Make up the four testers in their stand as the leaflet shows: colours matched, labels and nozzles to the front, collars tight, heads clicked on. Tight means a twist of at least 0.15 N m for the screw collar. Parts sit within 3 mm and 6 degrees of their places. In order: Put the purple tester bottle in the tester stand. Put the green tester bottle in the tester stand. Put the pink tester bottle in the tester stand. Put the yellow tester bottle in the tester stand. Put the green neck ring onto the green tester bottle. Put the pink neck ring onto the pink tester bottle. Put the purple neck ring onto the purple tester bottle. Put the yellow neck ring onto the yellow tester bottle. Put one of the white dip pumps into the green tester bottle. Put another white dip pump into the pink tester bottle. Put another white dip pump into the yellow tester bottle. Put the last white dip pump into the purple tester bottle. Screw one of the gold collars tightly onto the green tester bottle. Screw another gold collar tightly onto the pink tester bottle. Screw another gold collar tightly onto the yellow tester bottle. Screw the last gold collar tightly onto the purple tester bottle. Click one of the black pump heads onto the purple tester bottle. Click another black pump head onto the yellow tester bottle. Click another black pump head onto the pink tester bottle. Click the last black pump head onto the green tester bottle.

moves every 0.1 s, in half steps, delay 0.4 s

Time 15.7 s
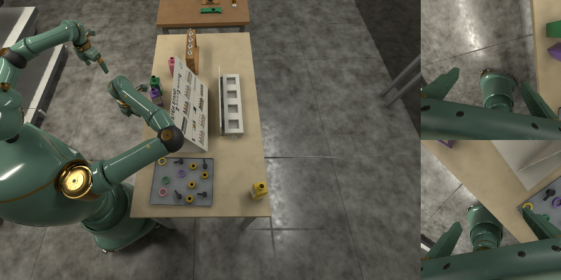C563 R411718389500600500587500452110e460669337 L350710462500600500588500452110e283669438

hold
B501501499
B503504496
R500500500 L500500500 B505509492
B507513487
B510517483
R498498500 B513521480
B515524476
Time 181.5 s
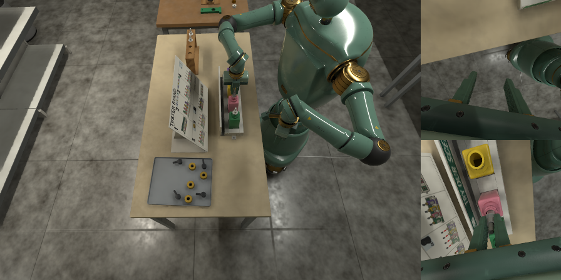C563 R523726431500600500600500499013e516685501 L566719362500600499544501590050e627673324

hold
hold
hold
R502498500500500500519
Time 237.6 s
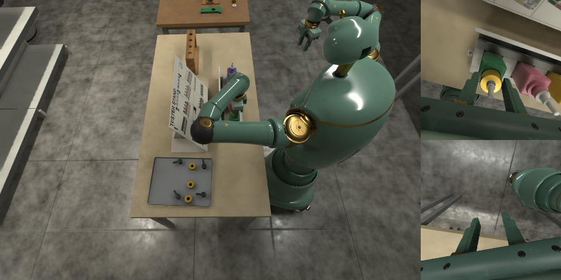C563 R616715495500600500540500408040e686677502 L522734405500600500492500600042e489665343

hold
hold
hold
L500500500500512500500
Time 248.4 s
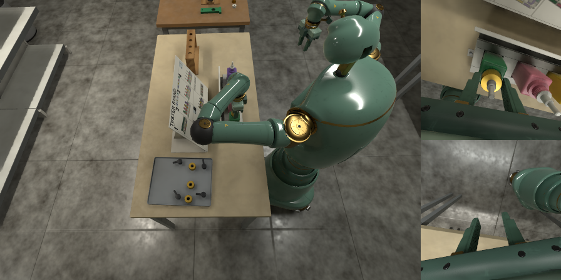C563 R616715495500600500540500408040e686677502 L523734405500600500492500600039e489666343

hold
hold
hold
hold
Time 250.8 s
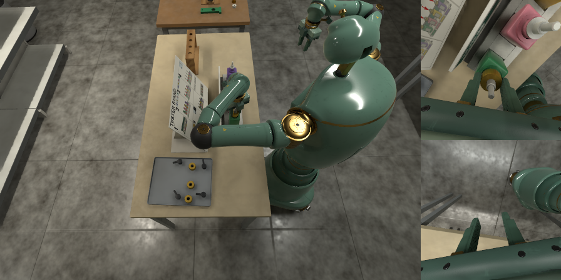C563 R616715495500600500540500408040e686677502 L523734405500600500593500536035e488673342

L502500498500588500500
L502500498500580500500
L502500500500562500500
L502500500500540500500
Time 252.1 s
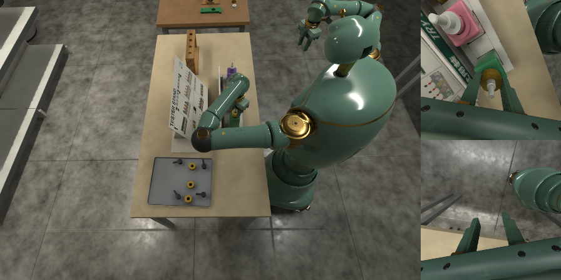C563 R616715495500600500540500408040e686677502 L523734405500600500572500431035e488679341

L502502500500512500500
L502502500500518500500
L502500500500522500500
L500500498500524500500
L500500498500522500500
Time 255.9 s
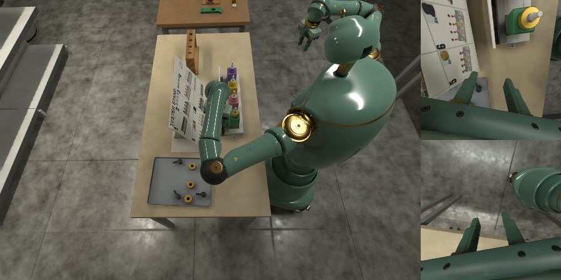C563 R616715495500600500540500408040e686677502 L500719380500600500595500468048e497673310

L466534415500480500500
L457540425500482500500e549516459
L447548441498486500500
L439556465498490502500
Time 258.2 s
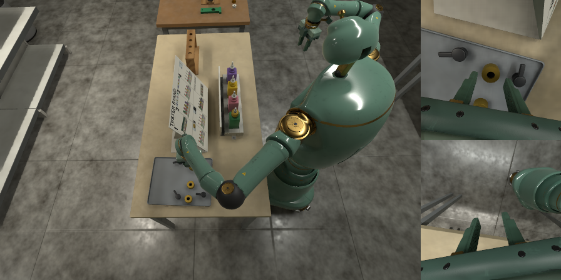C563 R616715495500600500540500408040e686677502 L469759347500600500600500499048e510680292

L502520500
L502520500
L502514498
L500508498
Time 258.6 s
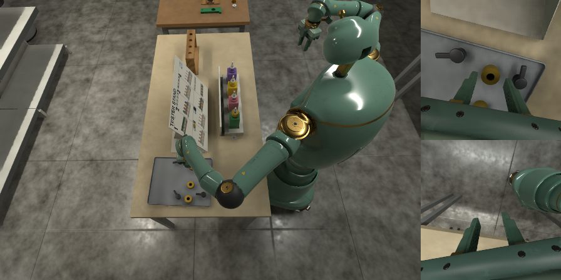C563 R616715495500600500540500408040e686677502 L469761347500600500600500499048e509681293

L498504500
hold
hold
L502498500500500500496
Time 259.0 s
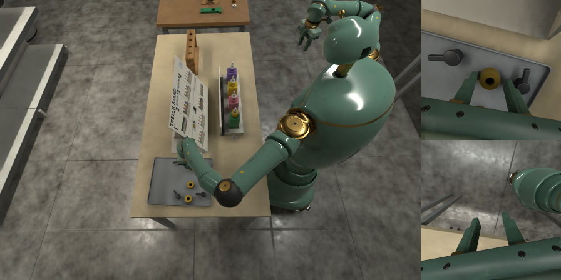C563 R616715495500600500540500408040e686677502 L469765347500600500600500499048e508681294

hold
hold
L500500498500500500496
hold
L500500500500500500496
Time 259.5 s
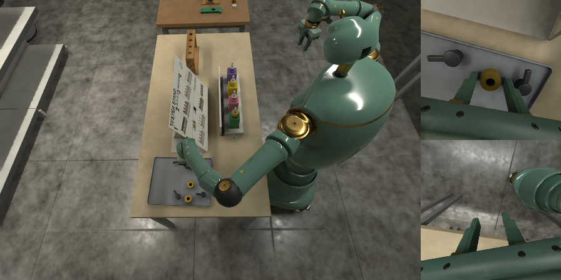C563 R616715495500600500540500408040e686677502 L469765347500600500600500499048e508681294

L500498500
L500498500500500500496
hold
L500500500500500500496
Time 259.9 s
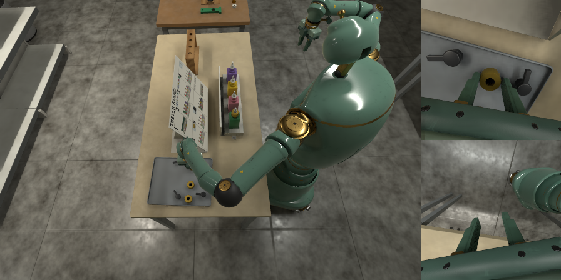C563 R616715495500600500540500408040e686677502 L469765347500600500600500499040e508681294

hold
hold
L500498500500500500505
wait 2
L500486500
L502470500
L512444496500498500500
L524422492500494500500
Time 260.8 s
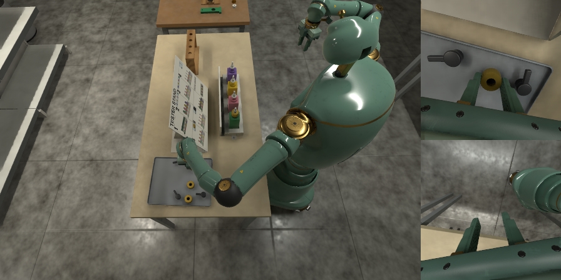C563 R616715495500600500540500408040e686677502 L469765347500600500600500499035e508681294

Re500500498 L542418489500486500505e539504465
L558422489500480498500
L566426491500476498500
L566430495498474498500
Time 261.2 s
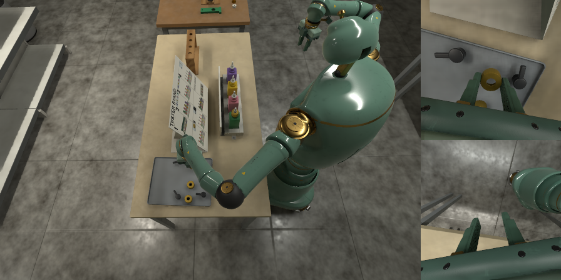C563 R616715495500600500540500408040e686677502 L470758347500600500600500500036e510680292

L558436513498470498500
L549446529500466498500
L539458543500464496500
L527466551500464496500
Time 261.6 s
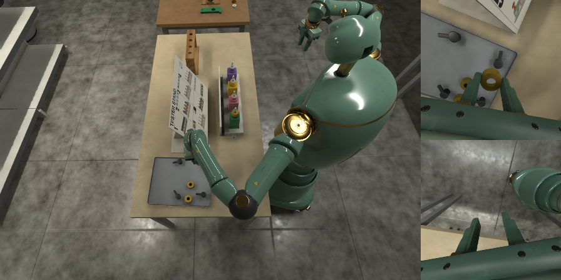C563 R616715495500600500540500408040e686677502 L481741345499600500599501514035e520681284

L519472554500464498500
L517476556500464500500
L517480556500466500500
L517480556500466500500
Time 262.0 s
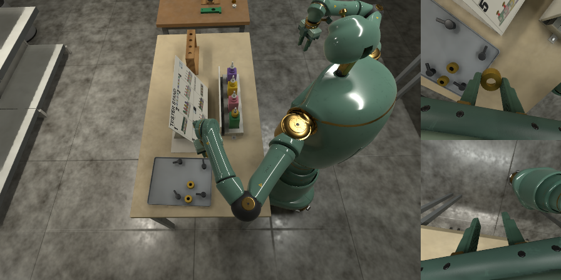C563 R616715495500600500540500408040e686677502 L492729351499600500593501538035e520678284

L517480556502464500500
L515480556502464500500
L515480560500464500500
L515480564500464500500
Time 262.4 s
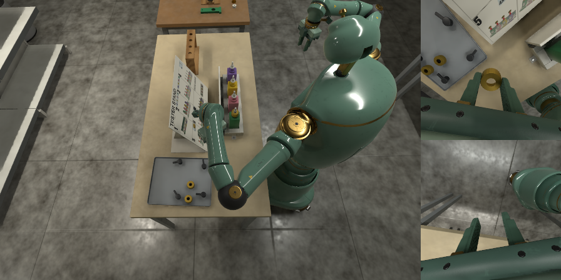C563 R616715495500600500540500408040e686677502 L496723363500600499579500561035e510676292

L521482568502464500500
L527484571502466500500
L528486577502466500500
L532490583502466500500e472476589
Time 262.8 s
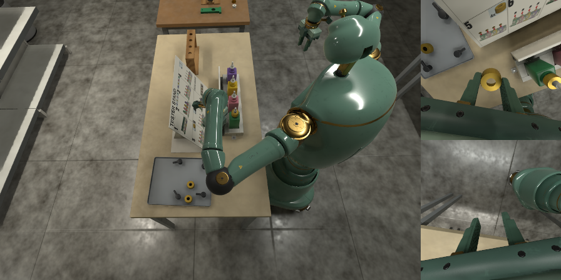C563 R616715495500600500540500408040e686677502 L499719376500600499559501581035e500675305

L538494587500468498500
L542496589502470498500
L544498587502472500500
L546498585502472500500
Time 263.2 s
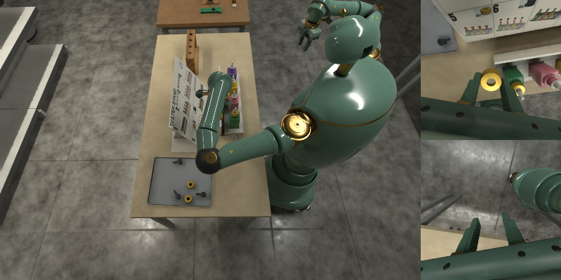C563 R616715495500600500540500408040e686677502 L504715392500600500536500593035e492673322

L546498589502472500500
L544498587502472500500
L533508561502480500500
L517520530502490500500e503516532
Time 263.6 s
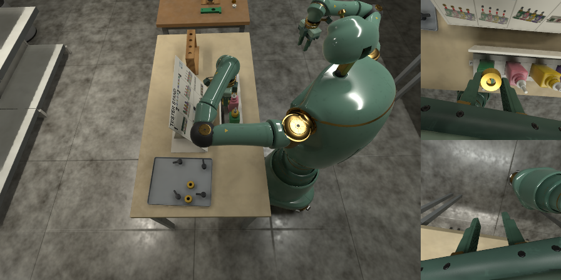C563 R616715495500600500540500408040e686678502 L513715411500600499513501599035e488667344

L506526510
L502526502
L502522500
L502518500
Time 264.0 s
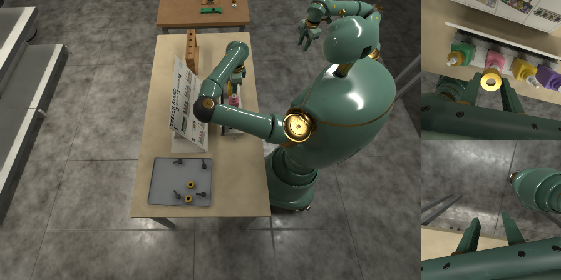C563 R616716495500600500540500408040e686678502 L522715429500600499494501600035e491663363

L500518498
L500518496
L500518498
L500518500
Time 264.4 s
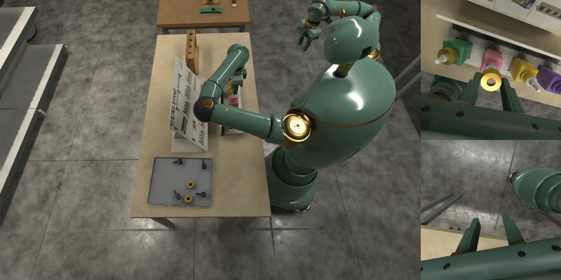C563 R616715495500600500540500408040e686678502 L523721430500600500492500600035e491667365

L500516500
L500514500
L502510500
L502506500
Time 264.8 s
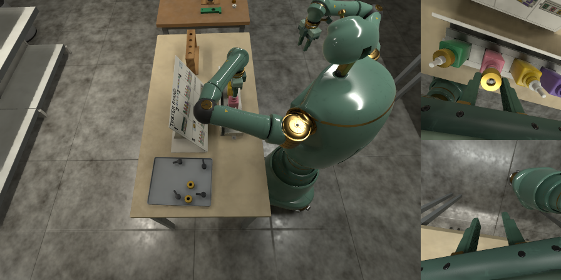C563 R616715495500600500540500408040e686678502 L523725430500600500492500600035e490670365

hold
hold
hold
hold
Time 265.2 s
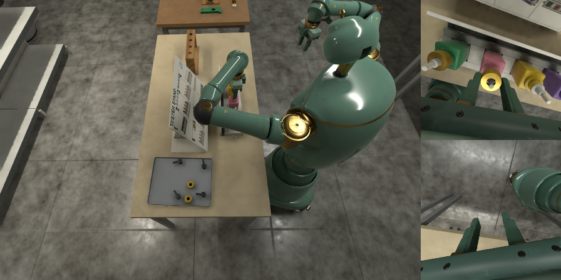C563 R616715495500600500540500408040e686678502 L523728430500600500492500600035e490672366

L502500498
L502504498
L502508500
L500510500
L500510500
L500510498
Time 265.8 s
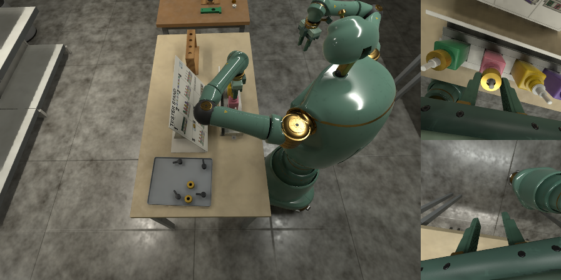C563 R616715495500600500540500408040e686678502 L523729430500600500492500600035e490672366

L502514498500500500500
L500510500
hold
hold
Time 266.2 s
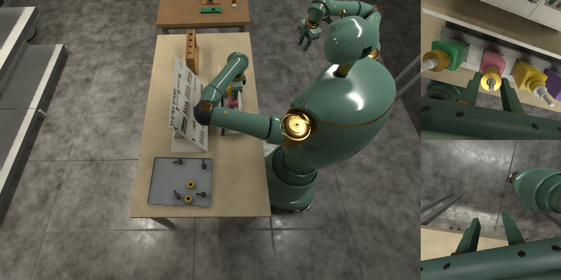C563 R616715495500600500540500408040e686678502 L523731430500600500492500600035e490673366

L500502500500514500500
L500502500500532500500
L502502500500556500500e500524500
L502502498500580500500
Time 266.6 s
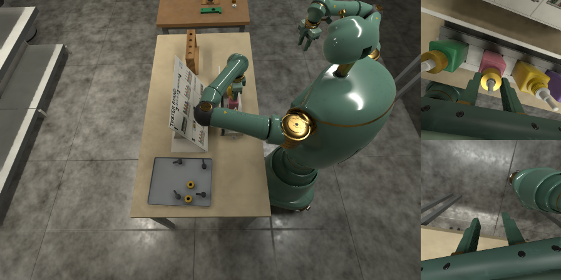C563 R616715495500600500540500408040e686678502 L523732430500600500492500600035e490675366

L500502498500594500500
L500502498500598500500
L498502498500602500500e502536498
L498502498500602500500
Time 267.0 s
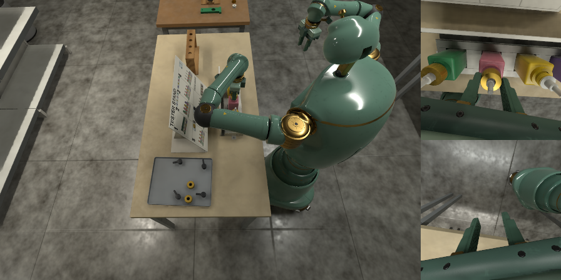C563 R616715495500600500540500408040e686678502 L523732430500600500524500597035e490677366

L500502498500602500500
L500502500500602500500e504532502
L500502500500600500500
L500502500500602500500e506536502
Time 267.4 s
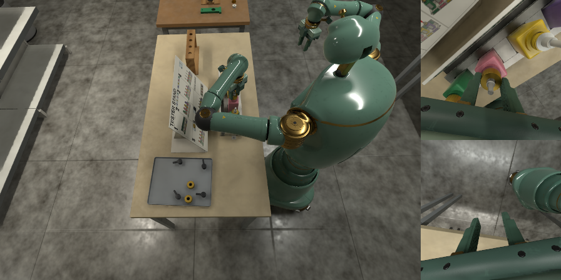C563 R616715495500600500540500408040e686678502 L523732430500600500584500555035e490683366

L500502500500602500500
L500502500500602500500e510536506
L500502500500600500500
L500502502500602500500
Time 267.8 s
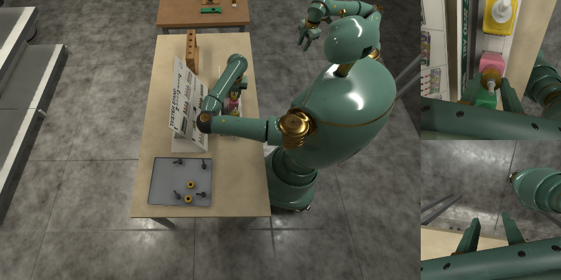C563 R616715495500600500540500408040e686678502 L523733430500600500598500482035e491690366

L500502502500602500500
L500502500500602500500e502508502
L500500500500602500500e500498500
L500500500500602500500e500500502
